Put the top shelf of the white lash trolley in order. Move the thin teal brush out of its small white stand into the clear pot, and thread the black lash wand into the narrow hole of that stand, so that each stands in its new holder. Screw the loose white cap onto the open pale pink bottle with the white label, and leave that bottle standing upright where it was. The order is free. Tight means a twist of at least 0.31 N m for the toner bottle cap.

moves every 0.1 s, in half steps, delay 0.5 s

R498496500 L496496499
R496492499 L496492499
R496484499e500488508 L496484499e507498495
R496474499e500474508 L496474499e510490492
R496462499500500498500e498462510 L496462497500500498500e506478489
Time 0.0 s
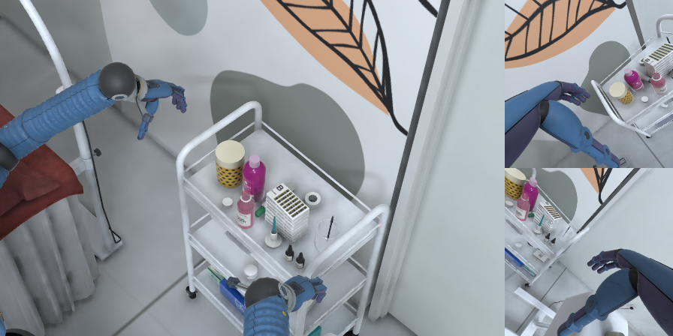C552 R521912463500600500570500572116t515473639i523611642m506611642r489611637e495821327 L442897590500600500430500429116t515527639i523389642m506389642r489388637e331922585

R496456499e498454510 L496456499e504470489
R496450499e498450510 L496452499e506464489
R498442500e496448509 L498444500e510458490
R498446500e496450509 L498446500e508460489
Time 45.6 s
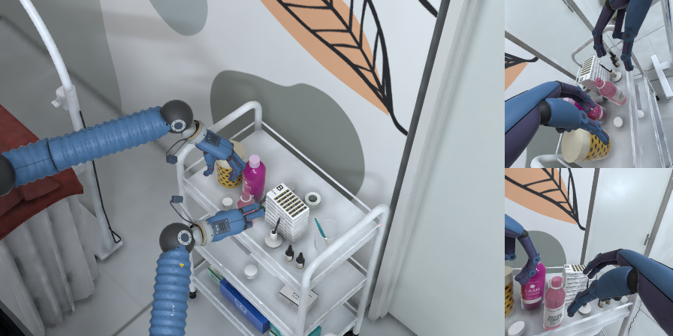C552 R492944552533568566592461494067t514500643i524582642m507582642r491532570e441948398 L478949585504600504402503517054t515493644i524424642m506424642r491469571e338908553

R481512504522528510500t500498500i500502500m500502500e446506538 L503534496
R481514504524528511500
R480516506525526509500t500497500i500502500m500502500
R482514507523526509500e468494537
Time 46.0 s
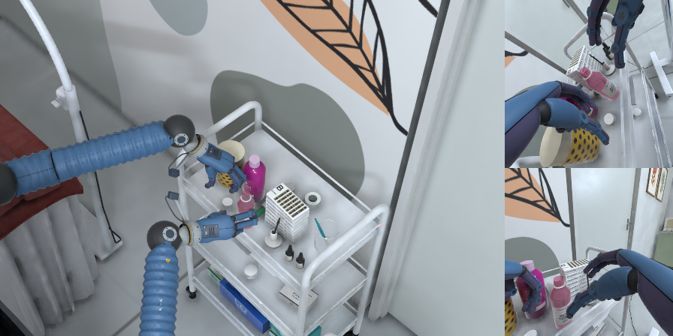C552 R489948554542558570591471470072t515498642i524585642m507584642r491532570e437949403 L478962585504600504402503517054t515493644i524424642m506424642r491469571e339912550

R489506504513516507500e493492527
R498498500
hold
R501496496500500500500
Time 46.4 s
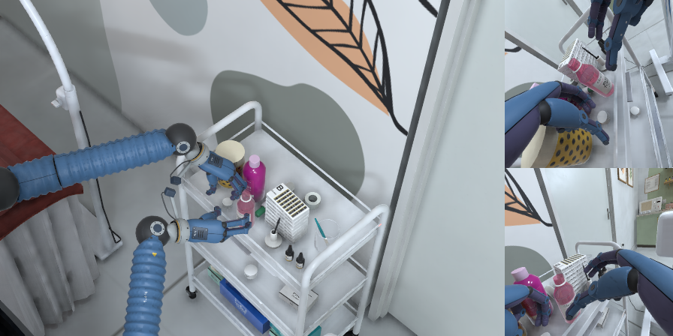C552 R485951555551549570584485448076t515496642i524587642m507587642r491532570e425950410 L479967585504600504402503517054t515493644i524424642m506424642r491469571e339913548

L498498498
L503510496
L507524495
L507528495
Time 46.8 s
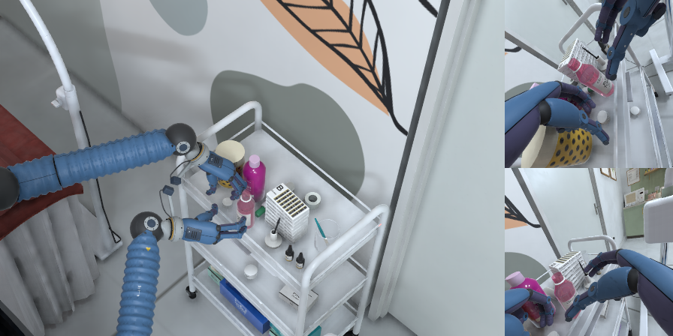C552 R484952556555547569581491442078t515494642i524588642m507588642r491532570e424949412 L479967585504600504402503517054t515493644i524424642m506424642r491469571e339914548

R500496498 L505524495
L503520496
L501516496
L500508498
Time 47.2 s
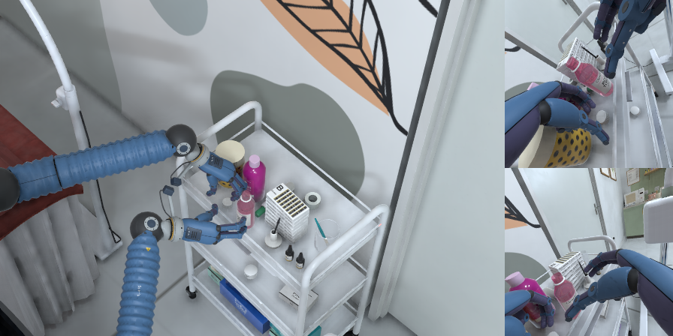C552 R484952556555547569581491442078t515494642i524588642m507588642r491532570e424949412 L480970585504600504402503517054t515493644i524424642m506424642r491469571e341914547

hold
hold
L498496498t500498500i500502500m500502500
Lt500495500i500505500m500505500
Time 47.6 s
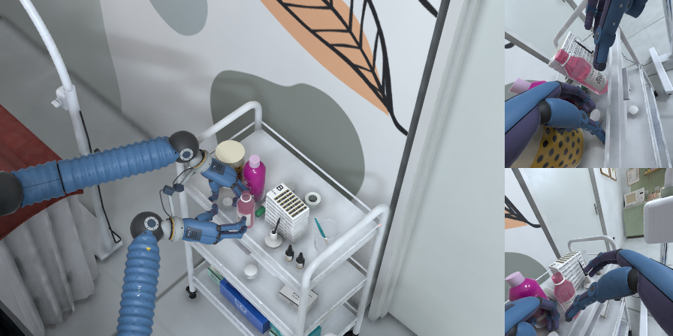C552 R484952556555547569581491442078t515494642i524588642m507588642r491532570e424949413 L480975585504600504402503517054t515493644i524424642m506424642r491469571e342915546

Lm500505500
Lt500495500i500505500m500505500
Lt500495500i500505500m500505500
Lt499495500i500505500m500505500
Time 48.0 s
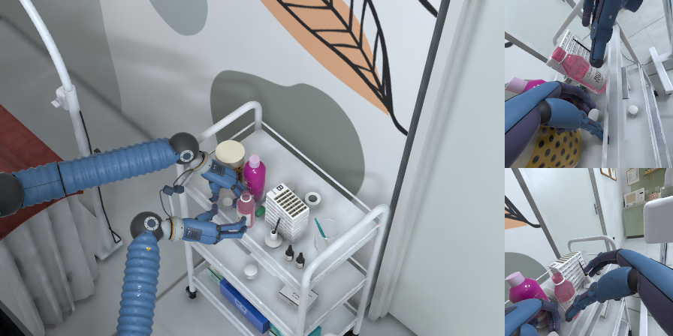C552 R484952556555547569581491442078t515494642i524588642m507588642r491532570e424949413 L480976585504600504402503517054t515493644i524424642m506424642r491469571e342916546

Lt499495500i500505500m500505500
Lt500495500i500505500m500505500
Lt500495500i500505500m500505500
Lt500499500i500505500m500505500
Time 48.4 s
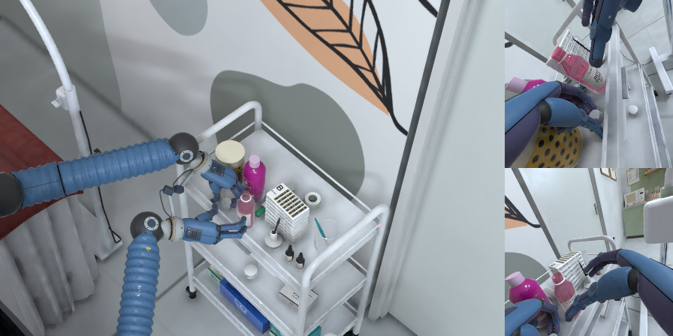C552 R484952556555547569581491442078t515494642i524588642m507588642r491532570e424949413 L480976585504600504402503517040t515485644i524431642m506431642r491469571e342916546

Lt500496500i500501499m500502499
Lt500491501i499503499m500503498r500499497
Lt501485500i499505498m500505497r500500496
Lr500500496
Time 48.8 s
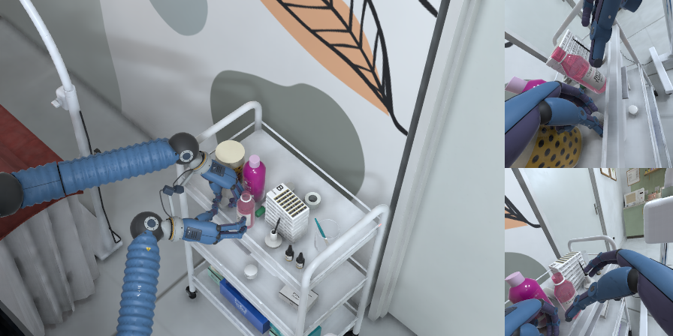C552 R484952556555547569581491442078t515494642i524588642m507588642r491532570e424949413 L480976585504600504402503517029t515480644i524436642m506437643r491469571e342916546

Lt501486500i499507498m500507498r500499496
Lt501487500r500499496
L500494498
L498480498i499508498m499507497r500499497
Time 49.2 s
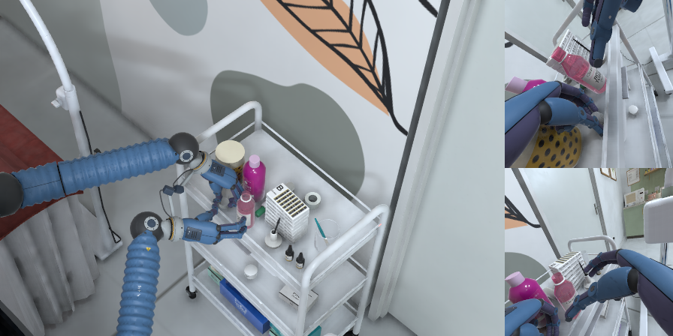C552 R484952556555547569581491442078t515494642i524588642m507588642r491532570e424949413 L480976585504600504402503517026t515478645i524437642m506437642r491468568e342916546

L496464497r500499497
L494444499e492482519
L494428499r500499497
L494416499
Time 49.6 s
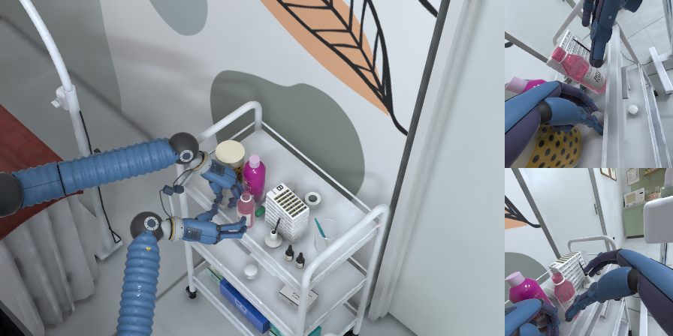C552 R484952556555547569581491442078t515494642i524588642m507588642r491532570e424949413 L480976585504600504402503517026t515477645i524437642m507437642r491468563e342916546

L496412497
L496408497r500498499
L496408499
L496408499
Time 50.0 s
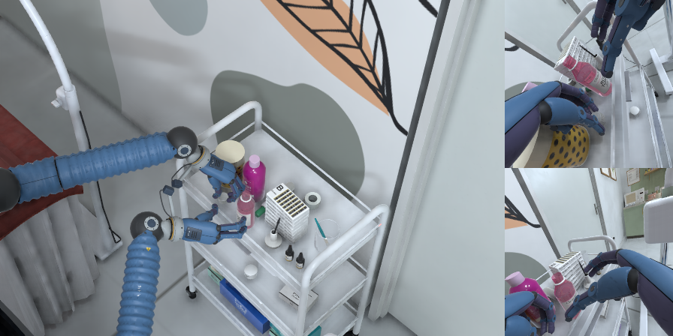C552 R484952556555547569581491442078t515494642i524588642m507588642r491532570e424949413 L479966585504600505402503517025t515477644i524437642m506438642r491466560e339913549

L496412497
L496444497
hold
hold
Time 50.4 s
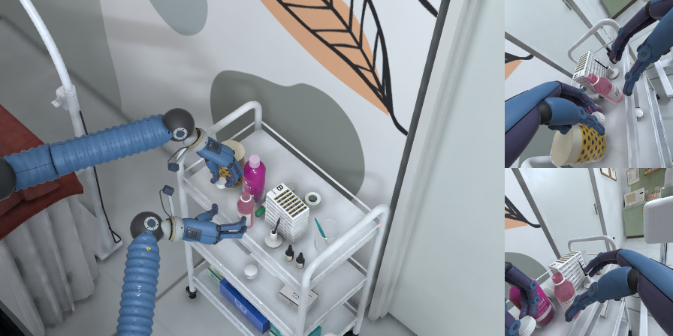C552 R484952556555547569581491442078t515494642i524588642m507588642r491532570e424949412 L478948585504600505402503517025t515477644i524437642m506438642r491464558e338908554

hold
R515508517e535482519 L507494493500484500500t501486500i498508497
R530520534e552470535 L513494486498468500500t501485500i498509497
R541526543e538468544 L518496481498462500500t501484500m501507497
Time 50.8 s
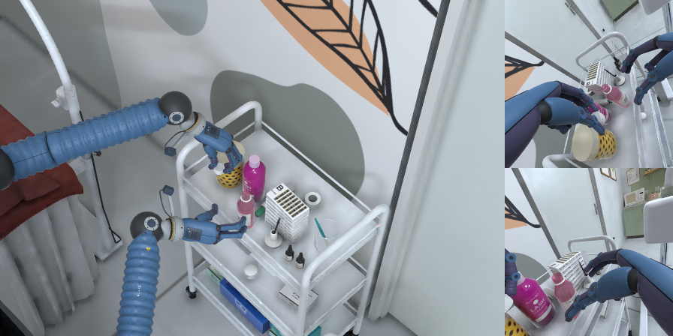C552 R484952556555547569581491442078t515494642i524588642m507588642r491532570e424949412 L478936585504600505402503517025t515477644i524437642m506438642r491464558e337904556

R537528542e534468545 L516496481500462500500
R530522536e541466541 L514494480500462500500
R527516528e534470535 L514496482500462500500
R520512520 L516494483500460500500
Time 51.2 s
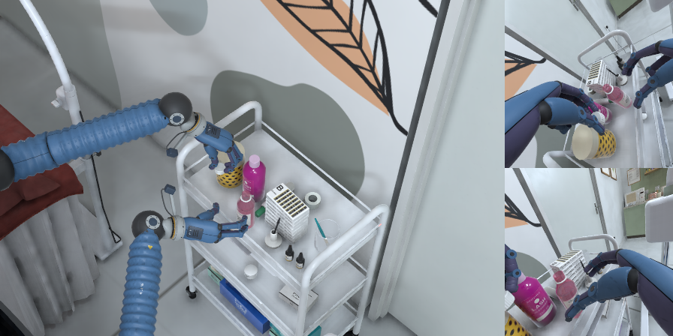C552 R487954560555546569581491441079t515494642i524588642m507588642r491532570e430946416 L479936584504600504400503506025t515477644i524437642m506438642r491464558e338905556

R515508515t500499499i500498500m500498500 L516494483500460500500
Rt500502500i500495500m500495500 L516494483498462500500
R502498500t500504500i500493500m500493500 L516496483500462500500
R500496498502500500500t500508501i500495500 L518496481500462500500
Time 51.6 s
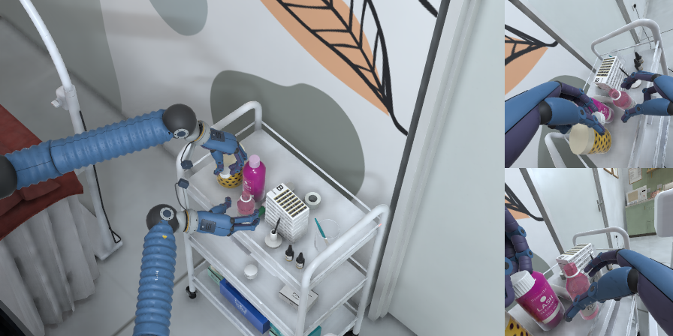C552 R494960568556546569580491441079t515494642i524588642m507588642r491532570e437940423 L482936581502600504403503478025t514477645i524437642m507438642r491464558e340908552

Rt500509502i500494500m500494500 L516496481500462500500
Rt500510501i500493500m500495500 L516496483500462500500
Rt500498500m500494500 L516496483500462502500
Ri500493500m500492500 L516494483500462502500
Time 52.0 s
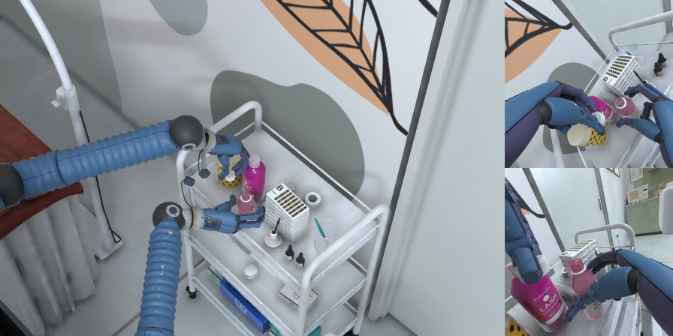C552 R496962571555547569581491442073t515496642i524583642m507583642r491532570e437939426 L486935578502600503413503450025t514477645i524437642m507438642r491464558e346911548

Rt500504501i500498499m500498499 L516494483500462500500e543498476
Rt501515502i500498499m500499499r500500497 L516496483500462500500e543496476
Rt501523503i499498499m499498498r500500496 L516494483500462500500
Ri499494499m499494498 L516496483500460502500
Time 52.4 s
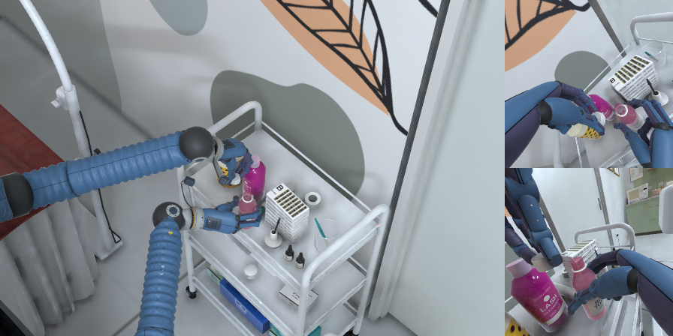C552 R496962571555546569581491442058t515505643i524577642m507577642r491532570e437939426 L489935575501600502431502428025t514477645i524437642m507438642r491464558e353914542

Rt500514501i499489498m500489497r500501496 L516496483500460502500
Rt500511501i499488498m500488497r500501496 L516496483500462500500
L513498486500462500500
Rm500490497r500501497 L508500489499464504500
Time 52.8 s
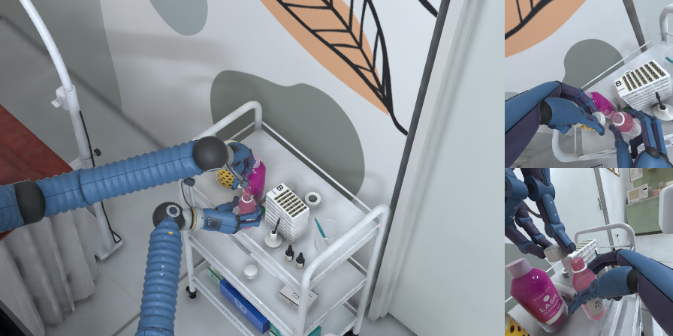C552 R496962571555546569581491442054t515508644i524577642m507578642r491532568e437939426 L492935572501600501454501411025t514477645i524437642m507438642r491464558e361914537

R498496498t500513501i499490498r500501497 L505500493501468506500
L503502496501470506500t503484500m499507498
Rm500490498r500501497 L501506496501468506500
L500506498501468506500e538478483
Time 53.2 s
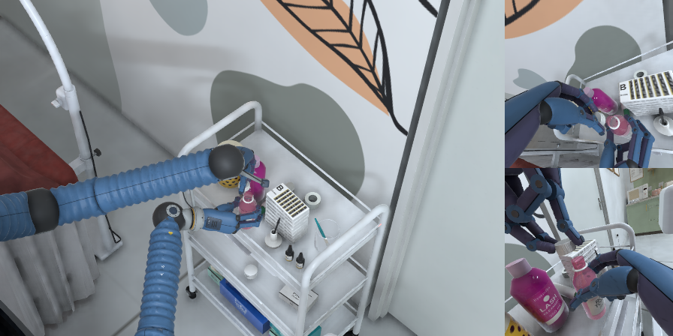C552 R496962571555546569581491442053t515509645i524576642m506577642r491533563e437939426 L495935569500600500481500402025t514477645i524437642m507438642r491464558e371913530

L500504498501472506500
Rt501513501r500502499 L500500498501482504500
hold
Lt500484500
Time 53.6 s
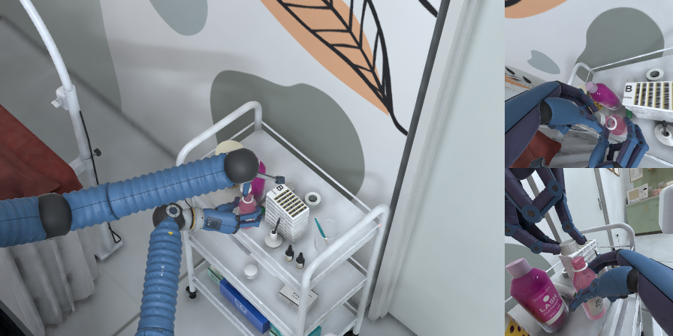C552 R496962571555546569581491442053t515509645i524576642m507577642r491534560e437939426 L496937568496600499505499400025t515477645i524437642m506438642r491464558e379910525

hold
L498498500
R498496500498500498500 L498500500
R496498501497500495500 L498500500
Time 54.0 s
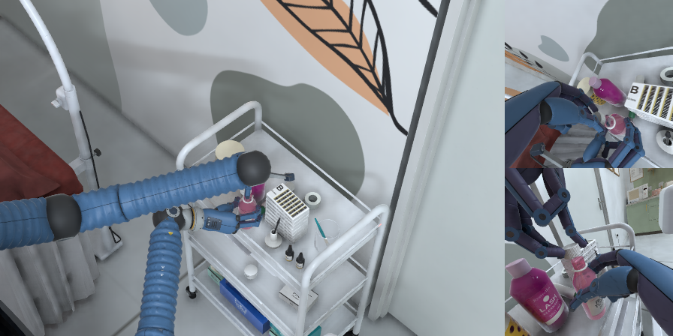C552 R496962570555546569581491442053t515509645i524576642m507577643r491536558e437939426 L496938568494600499519500402025t516477645i524437642m506438642r491464558e383908523

R495498503497500495500e510490512 L498502500500500498500
R495498503497500495500e516486511 L498502498
Re513490509 L498500498
hold
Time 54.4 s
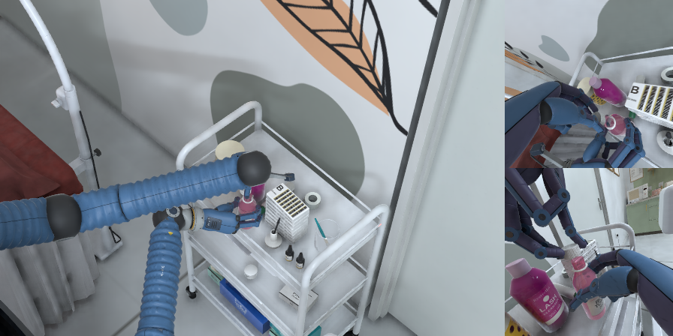C552 R496962570555546569581491442053t515508645i524576642m507577643r491536558e437939426 L496938568494600499519500402024t515477645i524437642m506438642r491464558e383908523

hold
hold
L500500500
L502506500
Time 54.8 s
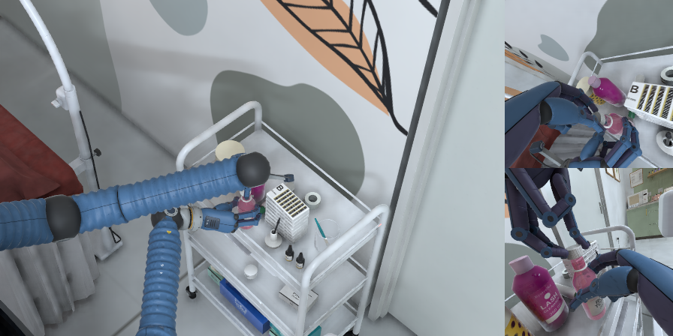C552 R495962571557546568580487442053t515508645i524576642m507577643r491536558e439937427 L496939568494600499519500402024t515477645i524437642m506438642r491464558e383908523

L500510498
L500512498
L498514498
L498512498
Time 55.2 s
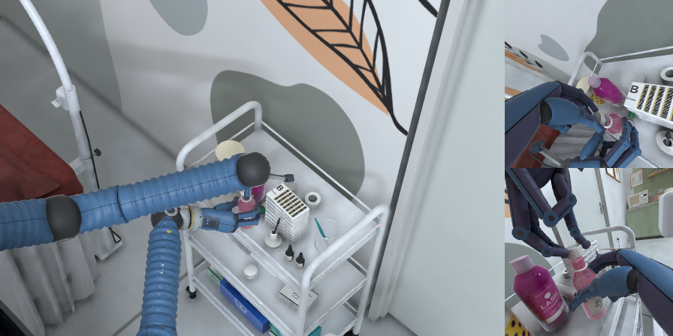C552 R495962571557546568580487442053t515508645i524576642m507577643r491536558e439937427 L496939568494600499519500402024t515477645i524437642m506438642r491464558e383908523

L498506498
R498496498 L498498498500508498500
L496498499499544494500
L492498500498584487500e411536550
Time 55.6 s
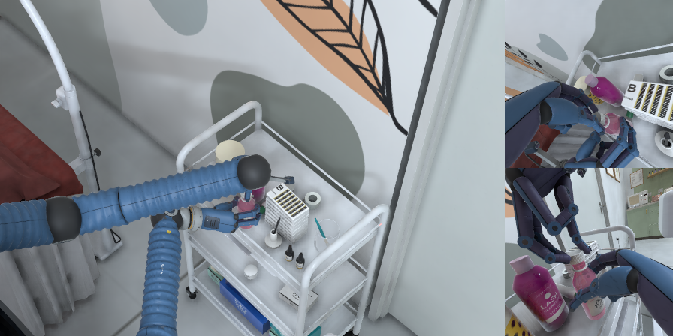C552 R495962571557546568580487442053t515508645i524576642m507577643r491536558e439937427 L497943568494600499519500402024t515477645i524437642m506438642r491464558e383909522

L490500500498604489500e396528563
L492498500499608496500e408510564
L496498501498610498500e425496561
L496498501498610498500
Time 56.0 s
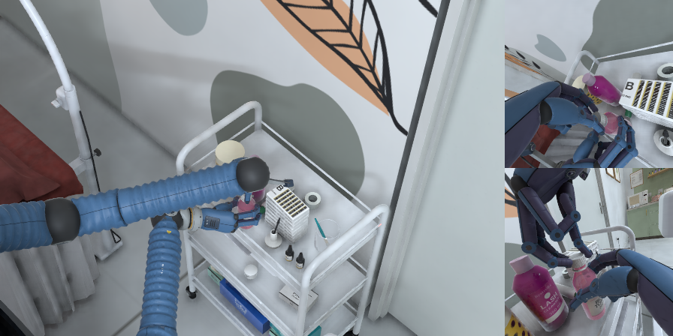C552 R496962571557546568580487442053t515509645i524576642m507577643r491536558e439937427 L497944568496600500506500400025t515477645i524437642m506438642r491464558e379912524

R500496498500500500500 L498498502498606498500
L498498500498600498500
L498498502498596498500t500485500
L500498502498594500500
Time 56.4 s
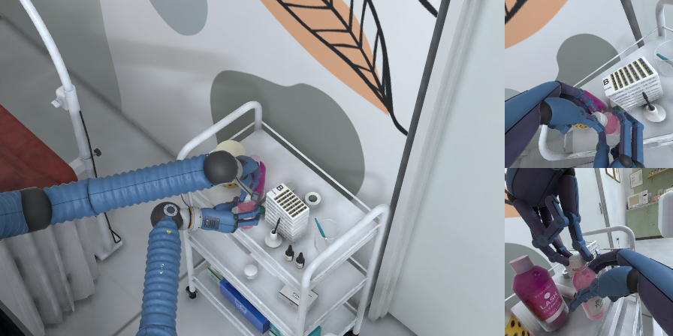C552 R495962571557546568580487442053t515509645i524576642m507577643r491536558e439937427 L496944568499600500434500425024t515477645i524437642m506438642r491464558e360915537

Rt502513501i499491498m499491497 L500498500496592499500
L502498500496592499500e549448512
L502498500498596500500e566436509
L500498500500600500500
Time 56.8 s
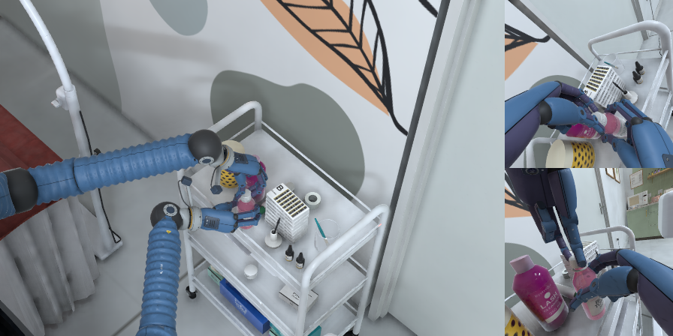C552 R495962571557546568580486442053t515509644i524576642m507577643r491536558e439937427 L495944569500600501401500489024t515477645i524437642m506438642r491464558e353908547

L500498500498596500500
L500498498498562502500
hold
R498496498
